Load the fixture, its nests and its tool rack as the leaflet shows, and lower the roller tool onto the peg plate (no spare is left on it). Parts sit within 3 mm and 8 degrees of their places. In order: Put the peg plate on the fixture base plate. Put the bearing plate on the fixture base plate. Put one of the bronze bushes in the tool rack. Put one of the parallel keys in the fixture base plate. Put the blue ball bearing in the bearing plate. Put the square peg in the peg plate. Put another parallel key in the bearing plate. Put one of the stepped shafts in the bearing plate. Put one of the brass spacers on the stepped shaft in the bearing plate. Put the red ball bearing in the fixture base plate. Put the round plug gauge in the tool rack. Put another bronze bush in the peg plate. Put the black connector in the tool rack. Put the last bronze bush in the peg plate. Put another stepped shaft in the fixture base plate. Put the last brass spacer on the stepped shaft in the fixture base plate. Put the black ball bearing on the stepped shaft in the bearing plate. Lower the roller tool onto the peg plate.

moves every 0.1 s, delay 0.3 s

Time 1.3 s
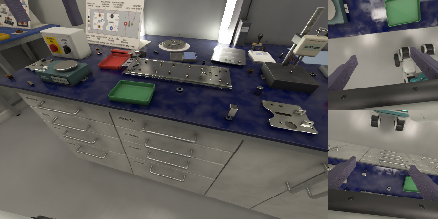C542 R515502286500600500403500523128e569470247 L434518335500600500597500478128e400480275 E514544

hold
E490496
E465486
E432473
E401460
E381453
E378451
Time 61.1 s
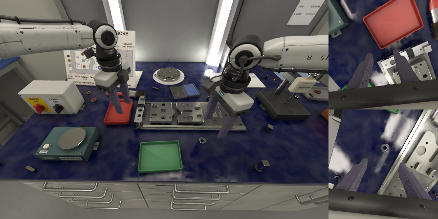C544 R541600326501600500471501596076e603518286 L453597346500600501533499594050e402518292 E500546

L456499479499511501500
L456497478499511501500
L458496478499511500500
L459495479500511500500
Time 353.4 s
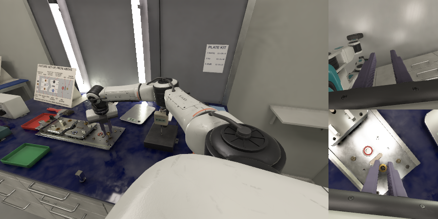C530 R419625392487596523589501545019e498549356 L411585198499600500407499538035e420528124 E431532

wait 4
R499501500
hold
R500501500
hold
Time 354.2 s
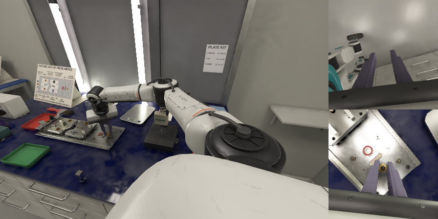C530 R419626392487596523589501545019e498549356 L411585198499600500407499538035e420528124 E431532

R500502500
R500503500
hold
R500504500
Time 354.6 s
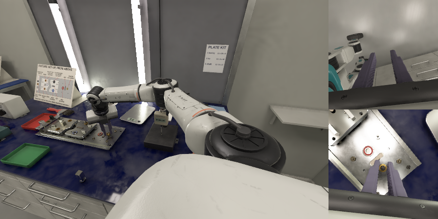C530 R418626392487596523589501545019e498549356 L411585198499600500407499538035e420528124 E431532

R501504499
R501505499
hold
hold
hold
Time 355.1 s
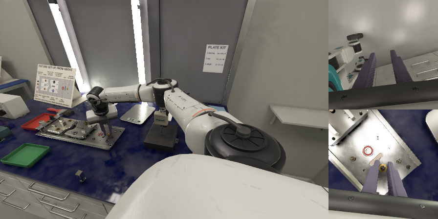C530 R418627392487596523589501545019e498549356 L411585198499600500407499538035e420528124 E431532

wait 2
R501504500
R501503500
hold
R500502500
hold
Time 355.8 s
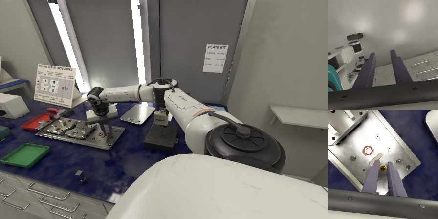C530 R418627392487596523589501545019e498549357 L411585198499600500407499538035e420528124 E431532

hold
hold
hold
hold
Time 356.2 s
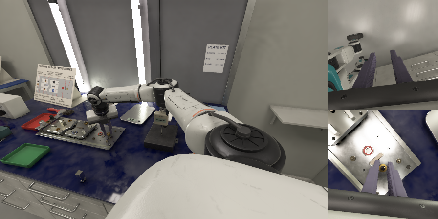C530 R418626392487596523589501545019e498549356 L411585198499600500407499538035e420528124 E431532

hold
R501501500
hold
hold
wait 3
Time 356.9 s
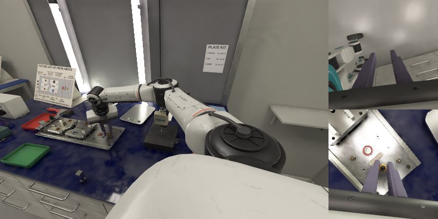C530 R419626392487596523589501545019e498549356 L411585198499600500407499538035e420528124 E431532

hold
hold
R501500500
hold
R500499500
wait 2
R499499500
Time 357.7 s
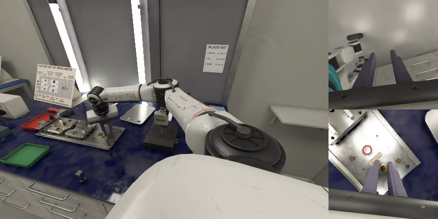C530 R419627392487596523589501545019e499549356 L411585198499600500407499538035e420528124 E431532

hold
hold
hold
hold
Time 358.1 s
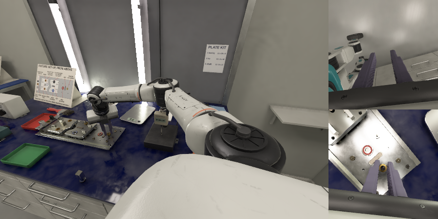C530 R419626392487596523589501545019e499549356 L411585198499600500407499538035e420528124 E431532

hold
hold
hold
hold
hold
R500501500
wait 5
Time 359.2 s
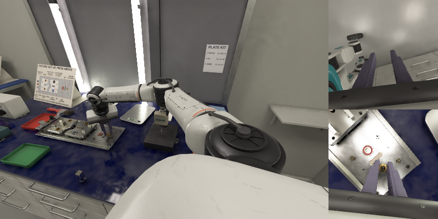C530 R419626392487596523589501545019e498549356 L411585198499600500407499538035e420528124 E431532

hold
R499501500
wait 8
R500501500
hold
R500501500
R500501501
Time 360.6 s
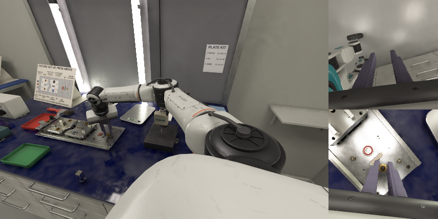C530 R419627392487596523589501545019e498549356 L411585198499600500407499538035e420528124 E431532

hold
R500501500
hold
hold
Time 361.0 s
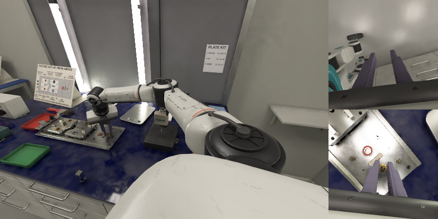C530 R419627392487597523589501545019e498549356 L411585198499600500407499538035e420528124 E431532

hold
hold
R499501500
hold
R500501500
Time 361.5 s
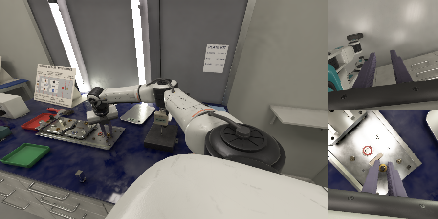C530 R419627392487596523589501545019e498550356 L411585198499600500407499538035e420528124 E431532

R500502500
hold
R500502500
hold
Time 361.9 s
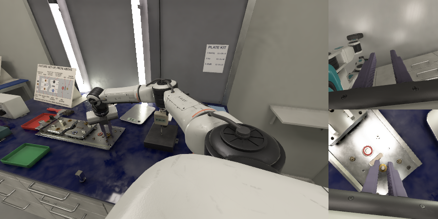C530 R418628392487597523589501545019e498550356 L411585198499600500407499538035e420528124 E431532

hold
hold
R500500500500500500515
R500500500500500500508
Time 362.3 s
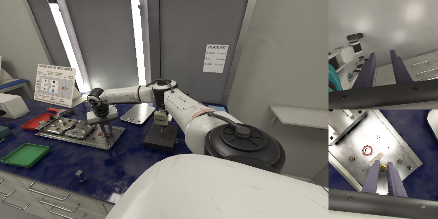C530 R419628392487597523589501545019e498550356 L411585198499600500407499538035e420528124 E431532

hold
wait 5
R500495500500500500512
R500489501e501492501
R500481500
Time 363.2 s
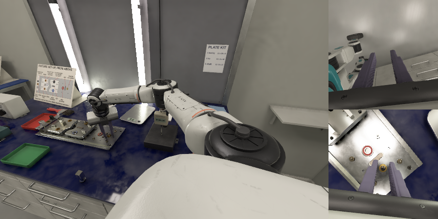C530 R418628392487596523589501545027e498550356 L411585198499600500407499538035e420528124 E431532

R501475500
R504470503500502500500
R508467507500504501500
R514467511500505502500
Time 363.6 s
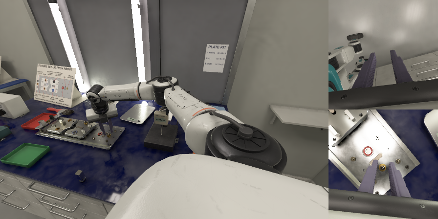C530 R419623392487596523589501545030e498547357 L411585198500600500407499538035e420528124 E431532

R517469515501506502500
R519473519501507502500
R520476521500507502500
R523480523500507502500
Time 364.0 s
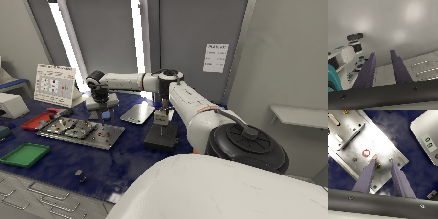C530 R422609395486596524591503541039e503542358 L411585198499600500407499538035e420528124 E431532

R526484524501507502500
R527487525501507501500
R528490525501507501500
R529493525501507501500
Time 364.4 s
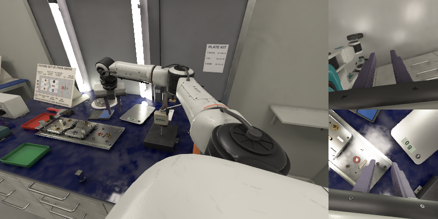C530 R431598404486596526595506531039e510539360 L411585198499600500407499538035e420528124 E431532

R530493524501507501500
R529492524501507502500
R528491525502507502500
R528491526502507501500
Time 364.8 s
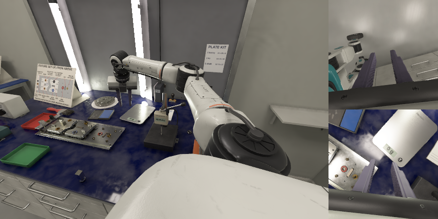C530 R444594415487595529598507521039e518539361 L411585198499600500407499538035e420528124 E431532

R528492527501507501500
R530492525501507501500
R531492523501507501500
R532493522501508502500
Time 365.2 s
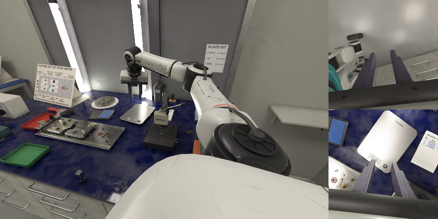C530 R456590427487594532599510510039e524539361 L411585198499600500407499538035e420528124 E431532

R533494521500509502500
R535496518500510502500
R534498513500510501500
R522499507500507501500
